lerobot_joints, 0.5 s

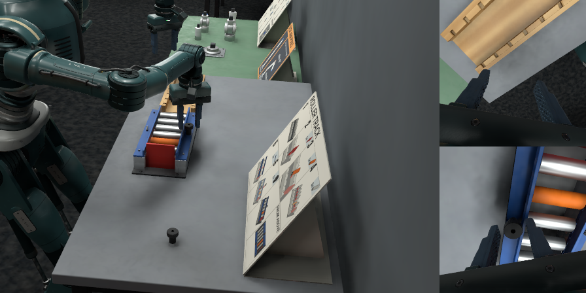R joints 84 14 -89 86 -96 90 -41, 467 -9 83, 0 -1 -100, -92 -39 0, 39. L joints 86 94 -81 123 93 -94 -20, 322 411 152, 0 0 -100, -76 -65 0, 66. Torso joints 407. Base. Camera 650 -1512 858, -5 87 -49, 99 9 5
{"right_j1.pos": 83.7, "right_j2.pos": 14.1, "right_j3.pos": -89.0, "right_j4.pos": 85.9, "right_j5.pos": -96.4, "right_j6.pos": 89.7, "right_j7.pos": -41.4, "right_grip.pos": 35, "left_j1.pos": 86.2, "left_j2.pos": 93.6, "left_j3.pos": -80.7, "left_j4.pos": 122.6, "left_j5.pos": 93.4, "left_j6.pos": -94.3, "left_j7.pos": -20.2, "left_grip.pos": 60, "t1.pos": 406.9, "forward.pos": 0.0, "left.pos": 0.0, "turn_left.pos": 0.0}

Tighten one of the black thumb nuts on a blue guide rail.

{"right_j1.pos": 83.7, "right_j2.pos": 14.0, "right_j3.pos": -89.0, "right_j4.pos": 86.0, "right_j5.pos": -96.4, "right_j6.pos": 89.7, "right_j7.pos": -41.2, "right_grip.pos": 0, "left_j1.pos": 86.2, "left_j2.pos": 93.6, "left_j3.pos": -80.7, "left_j4.pos": 122.6, "left_j5.pos": 93.4, "left_j6.pos": -94.3, "left_j7.pos": -20.2, "left_grip.pos": 60, "t1.pos": 406.9, "forward.pos": 0.0, "left.pos": -0.1, "turn_left.pos": 0.0}
